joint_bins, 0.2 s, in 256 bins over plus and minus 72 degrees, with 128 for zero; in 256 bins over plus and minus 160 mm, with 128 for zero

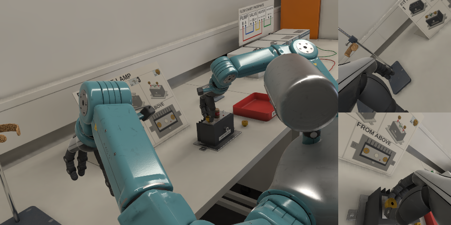R joints 147 35 -108 106 86 -93 97, 567 -188 110, 0 0 -100, 85 -52 0, 16, tips 15 32 123, 23 63 125, 7 63 124. L joints 38 119 18 107 117 -82 23, 429 398 232, 0 0 -100, -100 0 0, 96, tips 15 12 123, 21 -106 124, 4 -106 125. Torso joints 139. Base. Camera -86 703 603, 64 -67 -39, -75 -65 -10

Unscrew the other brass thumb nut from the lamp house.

125 143 134 134 127 148 86 2 127 124 132 128 130 129 128 130 130 128 128 128 128 128 128 128 255 128 128 128 128 128 128 128 128 128 127 128 128 128
